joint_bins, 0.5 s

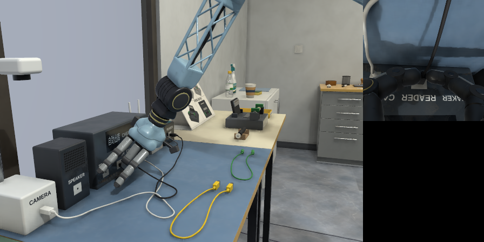R joints 18 51 1 98 -62 -3 -31, 868 -230 39, 53 -10 -84, 23 97 3, 7, tips 0 -16 157, 30 125 157, 0 14 160, -30 125 157. Torso joints 506. Camera 603 678 382, 11 -97 -21, -99 -11 -1

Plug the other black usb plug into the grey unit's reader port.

135 130 137 123 124 134 127 13 128 128 128 128 128 128 128 128 128 128 128 128 128
